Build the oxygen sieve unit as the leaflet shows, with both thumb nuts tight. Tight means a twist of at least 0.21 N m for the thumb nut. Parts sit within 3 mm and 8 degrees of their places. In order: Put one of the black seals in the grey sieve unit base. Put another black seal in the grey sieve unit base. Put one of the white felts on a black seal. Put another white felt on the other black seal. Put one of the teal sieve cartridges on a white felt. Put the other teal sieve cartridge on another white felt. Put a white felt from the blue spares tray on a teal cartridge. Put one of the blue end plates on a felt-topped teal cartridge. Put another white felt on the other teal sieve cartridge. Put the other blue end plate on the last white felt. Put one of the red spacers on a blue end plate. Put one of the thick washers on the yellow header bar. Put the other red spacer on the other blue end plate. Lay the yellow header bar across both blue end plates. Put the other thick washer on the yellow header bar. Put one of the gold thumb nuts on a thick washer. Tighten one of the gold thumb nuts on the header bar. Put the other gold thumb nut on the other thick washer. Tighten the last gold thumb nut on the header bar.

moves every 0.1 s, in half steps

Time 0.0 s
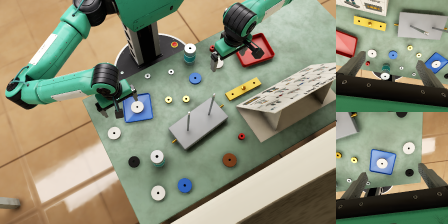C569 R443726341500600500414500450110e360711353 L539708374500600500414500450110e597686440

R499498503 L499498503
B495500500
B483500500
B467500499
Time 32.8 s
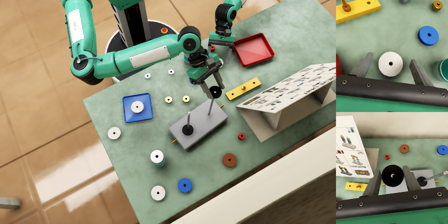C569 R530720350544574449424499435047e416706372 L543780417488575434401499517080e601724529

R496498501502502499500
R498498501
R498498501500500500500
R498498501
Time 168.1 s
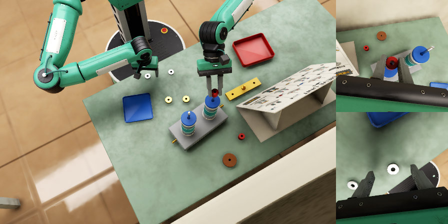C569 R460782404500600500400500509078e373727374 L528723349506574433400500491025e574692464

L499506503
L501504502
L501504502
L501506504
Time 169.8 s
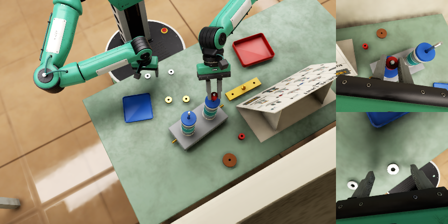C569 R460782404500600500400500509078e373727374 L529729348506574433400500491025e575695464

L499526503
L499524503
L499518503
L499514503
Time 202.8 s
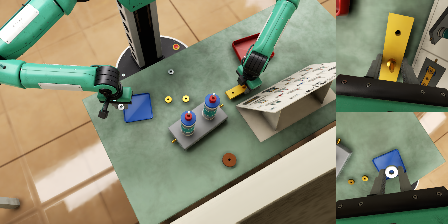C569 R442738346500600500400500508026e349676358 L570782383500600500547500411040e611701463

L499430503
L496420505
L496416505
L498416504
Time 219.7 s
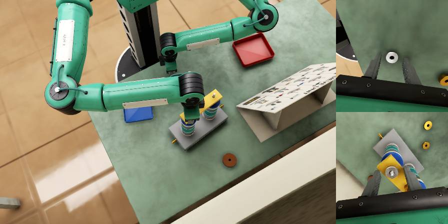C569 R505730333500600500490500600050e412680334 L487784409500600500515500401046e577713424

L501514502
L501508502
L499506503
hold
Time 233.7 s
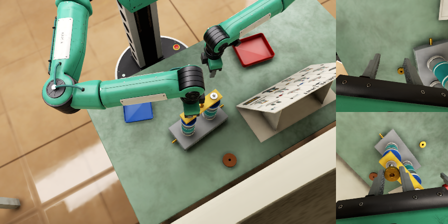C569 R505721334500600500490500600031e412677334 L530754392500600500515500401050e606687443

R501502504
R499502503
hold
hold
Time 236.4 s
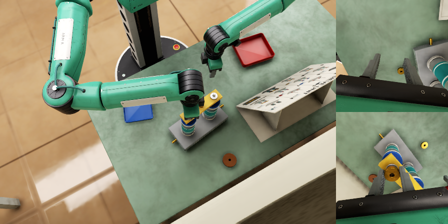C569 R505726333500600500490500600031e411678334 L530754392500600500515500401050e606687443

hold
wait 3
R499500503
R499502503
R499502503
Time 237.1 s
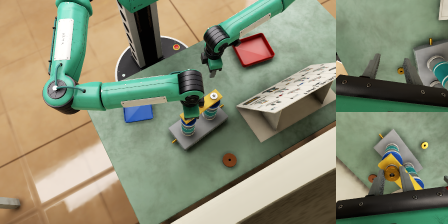C569 R505726334500600500490500600031e411678334 L530754392500600500515500401050e606687443

R499498503
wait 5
R499498503500512500500
R499500503500526500500
R499500503500546500500
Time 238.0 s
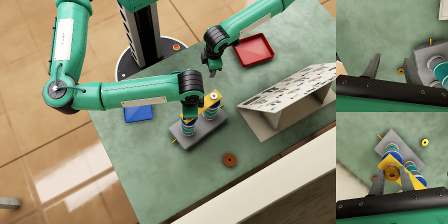C569 R505726334500600500503500600031e411678334 L530754392500600500515500401050e606687443

R499502503500564500500
R499502503500580500500
R499502503500590500500
R499502503500594500500
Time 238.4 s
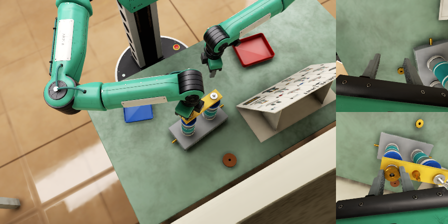C569 R505727334500600500559500581031e412679334 L530754392500600500515500401050e606687443

R499500503500596500500
R499500503502596499500
R499500503502594499500
R499500503500594500500
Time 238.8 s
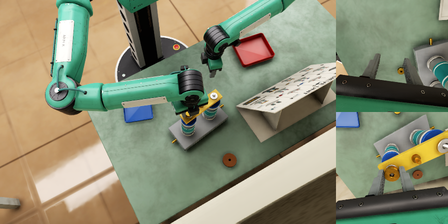C569 R505727334501600500597500525031e412681334 L530754392500600500515500401050e606687443

R499500503500596500500
R499500503500596500500
R499500503500592500500
R501500502500586500500
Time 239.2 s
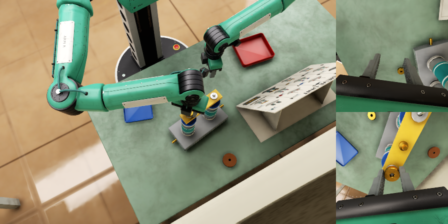C569 R505727334500600500591499458031e412683334 L530754392500600500515500401050e606687443

R501500502500572500500
R499502503502556499500
R499502503502532499500
R499500503500512500500
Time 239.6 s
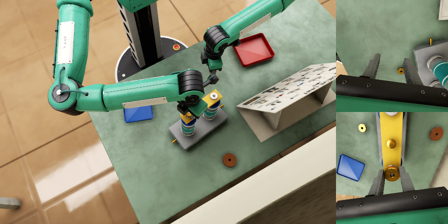C569 R505727334501600500571500430031e412684334 L530754392500600500515500401050e606687443

hold
hold
R499498503500500500500
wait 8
R499498503500500500515
R499498503500500500509
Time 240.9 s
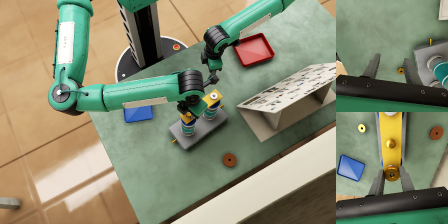C569 R505727334500600500571500429036e413684334 L530754392500600500515500401050e606687443

hold
hold
hold
R498500501
R498502501500488500500
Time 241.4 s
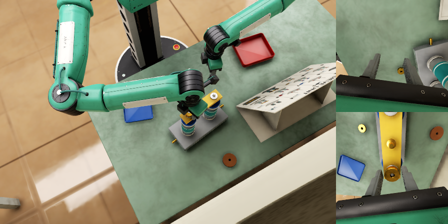C569 R505727334500600500571500430040e413684334 L530754392500600500515500401050e606687443

R500500500500470500500
R500498500500446500500
R499498503500424500500
R499498503500406500500
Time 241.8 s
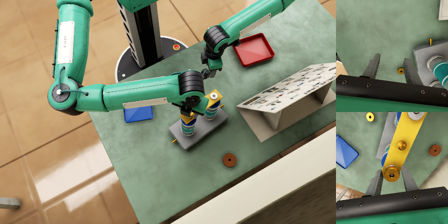C569 R505727334500600500595500468040e412684334 L530754392500600500515500401050e606687443

R499496503499394498500
R499498503499388498500
R498500504498386501500
R497500502498386501500
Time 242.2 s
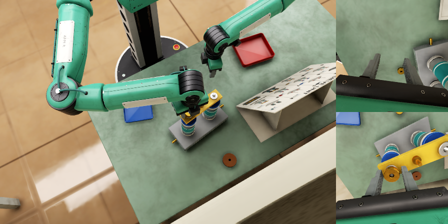C569 R505727334500600500588500547040e412682334 L530754392500600500515500401050e606687443

R498498501500386500500
R499498503500386500500
R499498503500384500500
R499498503500396500500
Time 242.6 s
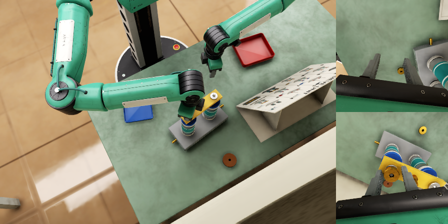C569 R505727334500600500525500597040e412681334 L530754392500600500515500401050e606687443

R501498502500414500500
R501498502499442498500
R499498503499474498500
R499498503500494500500
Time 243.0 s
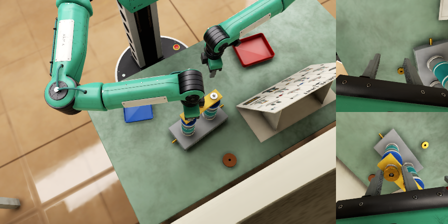C569 R505727334501600500491501600040e412680334 L530754392500600500515500401050e606687443

R499498503
hold
R498498501
R497496499
hold
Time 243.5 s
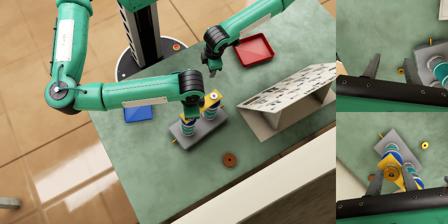C569 R505727334500600500490500600040e412680334 L530754392500600500515500401050e606687443

R500496500
hold
hold
hold
R499498503500500500494
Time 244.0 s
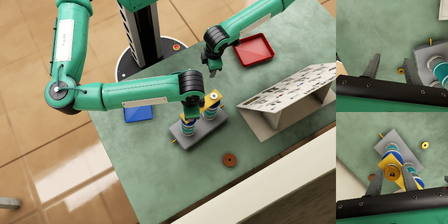C569 R505727333500600500490500600040e412680334 L530754392500600500515500401050e606687443

hold
R499498503500500500494
hold
R498498501500500500494
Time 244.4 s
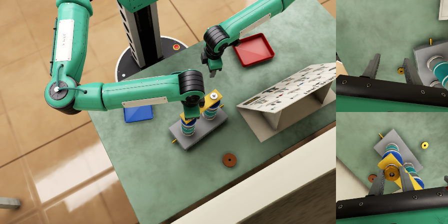C569 R505727334500600500490500600031e412680334 L530754392500600500515500401050e606687443

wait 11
R499498503
hold
hold
hold
R499498503500506500500
R499498503500520500500
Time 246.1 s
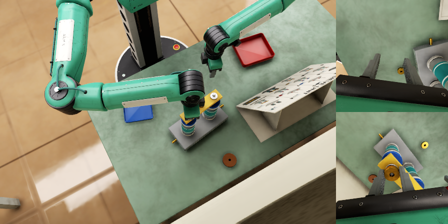C569 R505727334500600500492500600031e412680334 L530754392500600500515500401050e606687443

R499498503500528500500
R499498503500532500500
R499498503500532500500
R499498503500532500500
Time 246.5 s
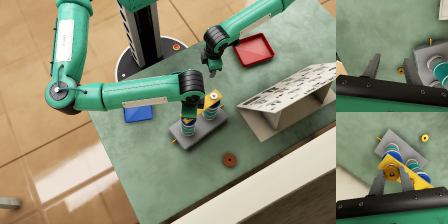C569 R505727334500600500514500599031e412680334 L530754392500600500515500401050e606687443

R499498503500532500500
R499498503500532500500
R499498503500530500500
R499498503500530500500
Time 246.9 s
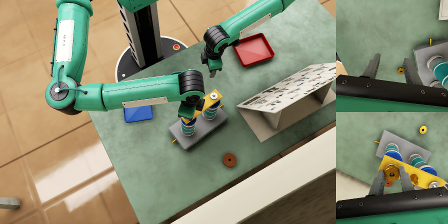C569 R505727334500600500536500593031e412681334 L530754392500600500515500401050e606687443

R499498503500532500500
R499498503500532500500
R499498503500532500500
R499498503500532500500
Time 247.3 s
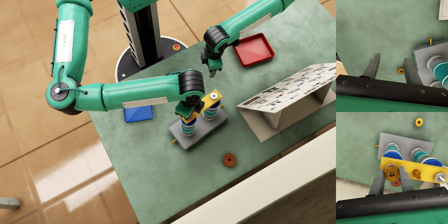C569 R505727333500600500555500584031e412681334 L530754392500600500515500401050e606687443

R499498503500532500500
R499498503500530500500
R499498503500530500500
R499498503502532499500
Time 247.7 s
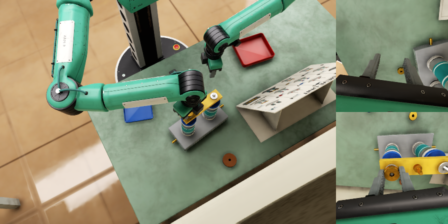C569 R505727333500600500574500567031e412682334 L530754392500600500515500401050e606687443

R499498503502526499500
hold
hold
hold
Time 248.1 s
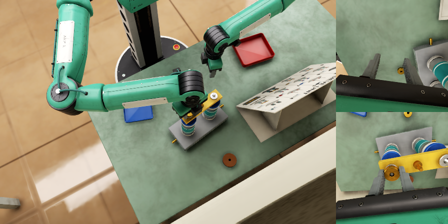C569 R505727333500600500581500558031e412682334 L530754392500600500515500401050e606687443

R499498503500518500500
R499498503500548500500
R499498503500570500500
R499498503500578500500
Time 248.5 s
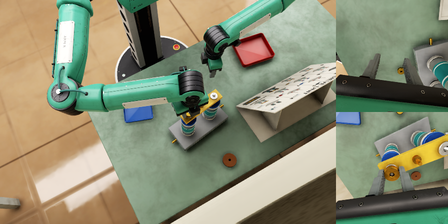C569 R505727333500600500595500532031e412683334 L530754392500600500515500401050e606687443

R499498503500580500500
R499498503500580500500
R499498503500578500500
R499498503500578500500
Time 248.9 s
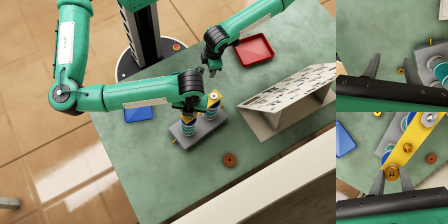C569 R505727333500600500598500481031e413685334 L530754392500600500515500401050e606687443

R499498503500580500500
R499498503500580500500
R499498503500578500500
R499498503500578500500
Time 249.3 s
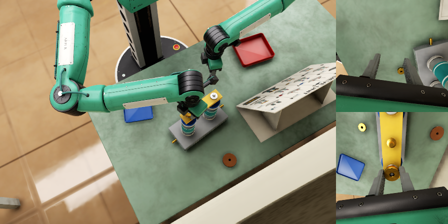C569 R505727334500600500567500426031e413687335 L530754392500600500515500401050e606687443

R499498503500562500500
R499498503500532500500
hold
hold
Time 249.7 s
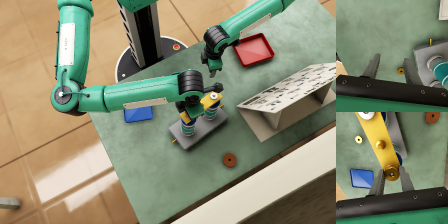C569 R505727334500600500543500410031e413688335 L530754392500600500515500401050e606687443

R499498503500500500517
hold
hold
hold
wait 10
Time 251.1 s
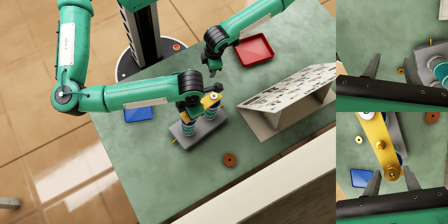C569 R505727334500600500543500410048e413688335 L530754392500600500515500401050e606687443

R498498501500486500500
R498498501500462500500
R499498503500444500500
R501498502500438500500
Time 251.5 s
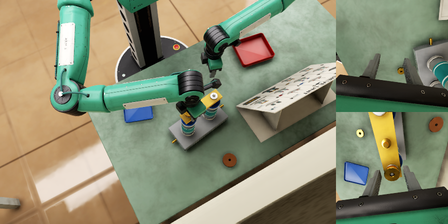C569 R505727334500600500563500422048e413687335 L530754392500600500515500401050e606687443

R501498502499436498500
R498498501499436498500
R498498501498436501500
R499498503498438501500
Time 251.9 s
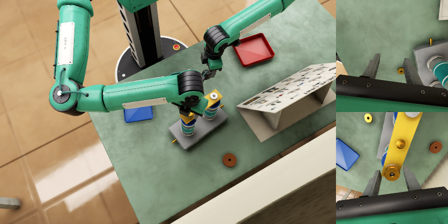C569 R505727333500600500589500454048e413686335 L530754392500600500515500401050e606687443

R502498503500438500500
R499498503500438500500
R499498503500436500500
R499498503500436500500
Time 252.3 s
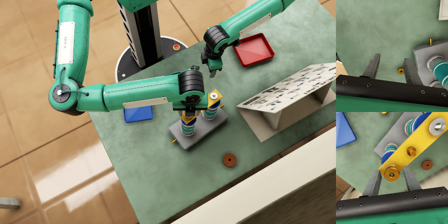C569 R505727334500600500600500505048e413685334 L530754392500600500515500401050e606687443

R498498501500438500500
R498498501499438498500
R498498501499436498500
R499498503500436500500
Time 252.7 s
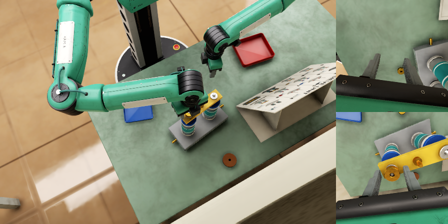C569 R505727334501600500590500544048e412684334 L530754392500600500515500401050e606687443

R499496503500438500500
R499498503500438500500
R499498503500436500500
R499498503500436500500
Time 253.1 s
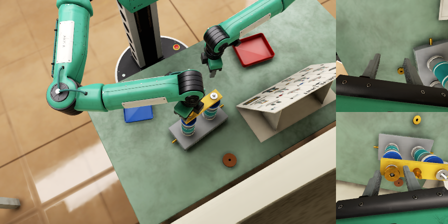C569 R505727334501600500556500583048e412683334 L530754392500600500515500401050e606687443

R499498503500436500500
R499498503500438500500
R501498502499438498500
R501498502499436498500
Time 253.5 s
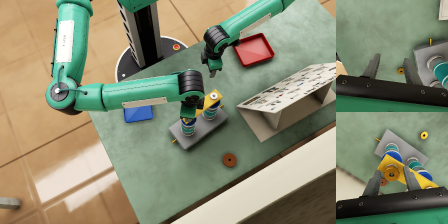C569 R505727334501600500513500599048e412682334 L530754392500600500515500401050e606687443

R498498501500436500500
R498498501500438500500
R498498501500438500500
R499498503500450500500
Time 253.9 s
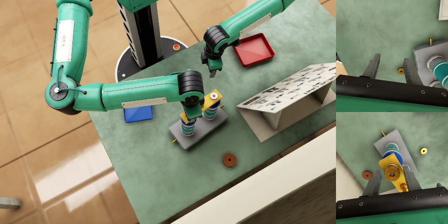C569 R505727333501600500467500594048e412681334 L530754392500600500515500401050e606687443

hold
R499498503500494500500
hold
hold
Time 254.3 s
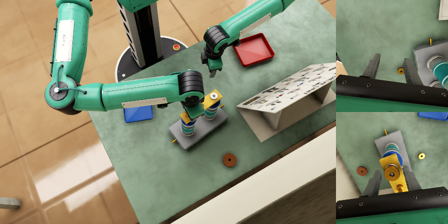C569 R505727334501600501457500590048e412681334 L530754392500600500515500401050e606687443

hold
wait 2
R499498503500500500494
hold
R499498503500500500494
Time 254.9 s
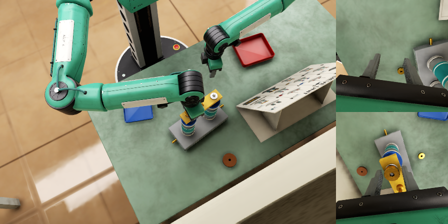C569 R505727334501600501457500590042e412681334 L530754392500600500515500401050e606687443

hold
R498498501498500501494
hold
R499498503499500498494
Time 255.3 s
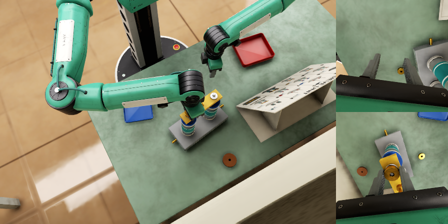C569 R505727334500600500457500590031e412681334 L530754392500600500515500401050e606687443

hold
R499498503500500500494
hold
hold
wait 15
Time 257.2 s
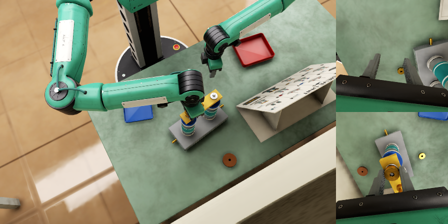C569 R505727334501600500457500590031e412681334 L530754392500600500515500401050e606687443

R499498503500518500500
R498498501500550500500
R498498501500572500500
R498500501500580500500
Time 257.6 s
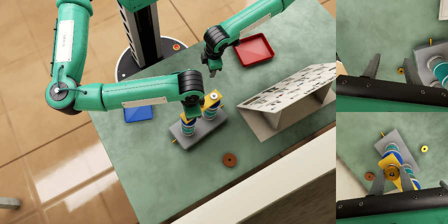C569 R505727334501600500479500598031e412681334 L530754392500600500515500401050e606687443

R499498503500582500500
R499498503500582500500
R499498503502582499500
R499498503502582499500
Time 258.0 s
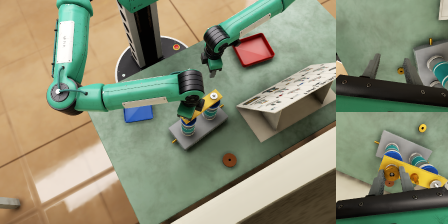C569 R505727334501600499538500593031e412683334 L530754392500600500515500401050e606687443

R498500501500582500500
R498500501500582500500
R499498503500582500500
R499498503500580500500
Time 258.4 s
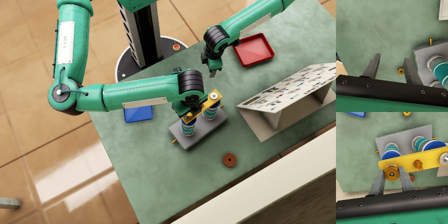C569 R505727333500600499587500549031e412685334 L530754392500600500515500401050e606687443

R499498503502580499500
R499498503500582500500
R499498503500582500500
R499498503500582500500
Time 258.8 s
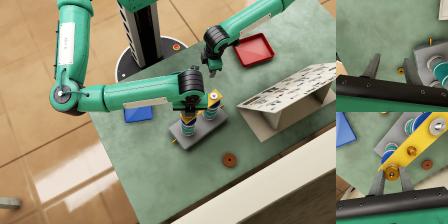C569 R505727334500600499600500492031e413687335 L530754392500600500515500401050e606687443

R499498503500582500500
R499498503502582499500
R499498503502582499500
R499498503500582500500
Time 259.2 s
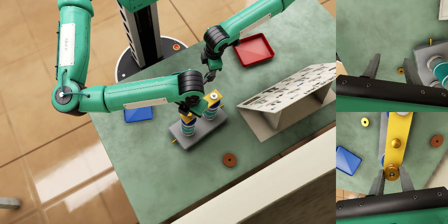C569 R505727334500600500582500443031e413689335 L530754392500600500515500401050e606687443

R499498503500582500500
R499498503500564500500
R499498503500532500500
hold
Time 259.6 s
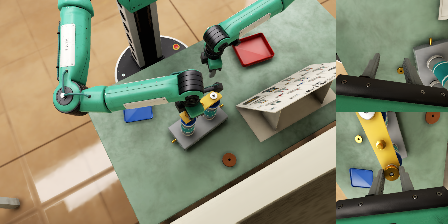C569 R505727334500600500543500410031e414690336 L530754392500600500515500401050e606687443

hold
R499498503500500500517
hold
hold
